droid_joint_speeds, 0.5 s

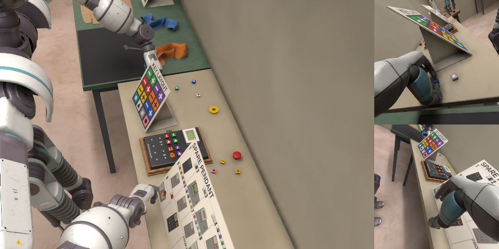R joints 31 90 -73 133 49 -16 3, 310 -293 877, 4 5 -100, 58 81 6, 70, tips 21 13 153, 30 103 155, 6 104 155. L joints 54 73 -88 86 145 -43 -105, 486 436 783, 5 -19 -98, -28 94 -19, 9, tips 24 -37 133, 26 -78 136, 8 -55 93. Torso joints 569. Base. Camera 275 -1005 2094, 17 65 -74, 97 -24 1

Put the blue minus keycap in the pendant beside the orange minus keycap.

[0.00, 0.00, 0.00, 0.00, 0.00, 0.00, 0.00, 0.41, 0.000, 0.000, 0.000, 0.000, 0.000, 0.000, 0.000, 0.000, 0.000, 0.00, 0.00, 0.00, 0.00, 0.00, 0.00, 0.00, 0.97, 0.000, 0.003, 0.000, 0.000, 0.006, 0.000, 0.000, 0.000, 0.000, 0.000, 0.000, 0.000, 0.000]
